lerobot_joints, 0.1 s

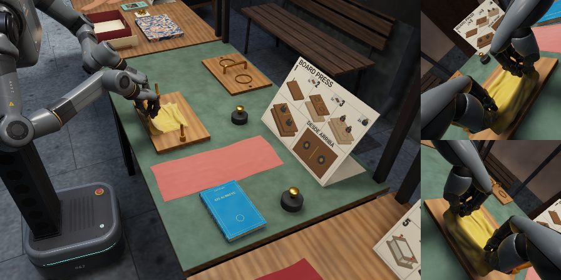R joints -6 48 -29 128 24 -57 20, 452 -183 113, 1 0 -100, 89 46 1, 0, tips 16 43 122, 24 55 125, 6 54 124, -13 48 120. L joints 35 26 -77 112 3 -82 77, 437 -68 114, 0 0 -100, -98 21 0, 0, tips 16 -45 121, 24 -56 125, 6 -55 124, -13 -49 121. Torso joints 782. Base. Camera 377 -1291 899, 21 73 -65, 96 -29 -1
{"right_j1.pos": -6.1, "right_j2.pos": 47.6, "right_j3.pos": -29.5, "right_j4.pos": 128.0, "right_j5.pos": 24.2, "right_j6.pos": -57.5, "right_j7.pos": 20.0, "right_grip.pos": 0, "right_thumb_x.pos": 16.5, "right_thumb_y.pos": 42.9, "right_thumb_z.pos": 121.7, "right_index_x.pos": 24.2, "right_index_y.pos": 54.9, "right_index_z.pos": 124.9, "right_middle_x.pos": 5.6, "right_middle_y.pos": 54.2, "right_middle_z.pos": 124.3, "right_ring_x.pos": -12.7, "right_ring_y.pos": 48.3, "right_ring_z.pos": 120.5, "left_j1.pos": 35.1, "left_j2.pos": 26.3, "left_j3.pos": -76.5, "left_j4.pos": 111.9, "left_j5.pos": 3.3, "left_j6.pos": -81.7, "left_j7.pos": 77.3, "left_grip.pos": 0, "left_thumb_x.pos": 16.5, "left_thumb_y.pos": -44.9, "left_thumb_z.pos": 121.1, "left_index_x.pos": 24.3, "left_index_y.pos": -56.1, "left_index_z.pos": 125.0, "left_middle_x.pos": 5.6, "left_middle_y.pos": -55.1, "left_middle_z.pos": 124.1, "left_ring_x.pos": -12.8, "left_ring_y.pos": -49.3, "left_ring_z.pos": 121.2, "t1.pos": 782.0, "forward.pos": 0.0, "left.pos": 0.0, "turn_left.pos": 0.0}

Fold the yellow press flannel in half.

{"right_j1.pos": -8.8, "right_j2.pos": 47.6, "right_j3.pos": -29.9, "right_j4.pos": 128.1, "right_j5.pos": 22.2, "right_j6.pos": -55.5, "right_j7.pos": 19.8, "right_grip.pos": 0, "right_thumb_x.pos": 21.6, "right_thumb_y.pos": 71.4, "right_thumb_z.pos": 106.4, "right_index_x.pos": 22.3, "right_index_y.pos": 34.5, "right_index_z.pos": 115.5, "right_middle_x.pos": 5.6, "right_middle_y.pos": 44.9, "right_middle_z.pos": 119.6, "right_ring_x.pos": -12.8, "right_ring_y.pos": 48.4, "right_ring_z.pos": 120.5, "left_j1.pos": 33.7, "left_j2.pos": 26.1, "left_j3.pos": -78.1, "left_j4.pos": 111.5, "left_j5.pos": 1.2, "left_j6.pos": -81.2, "left_j7.pos": 78.4, "left_grip.pos": 0, "left_thumb_x.pos": 21.6, "left_thumb_y.pos": -71.0, "left_thumb_z.pos": 106.6, "left_index_x.pos": 22.3, "left_index_y.pos": -34.2, "left_index_z.pos": 114.8, "left_middle_x.pos": 5.6, "left_middle_y.pos": -46.4, "left_middle_z.pos": 119.6, "left_ring_x.pos": -12.8, "left_ring_y.pos": -49.2, "left_ring_z.pos": 121.3, "t1.pos": 782.0, "forward.pos": 0.1, "left.pos": 0.0, "turn_left.pos": 0.0}
